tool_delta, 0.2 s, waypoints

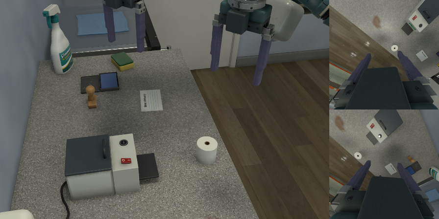R -93 381 738, 0 100 0, -83 0 56, 80. L 141 353 561, 0 100 0, -83 0 56, 80. Camera 1647, 0 63 78, 100 0 0

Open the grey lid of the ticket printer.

R500500525 L500500525
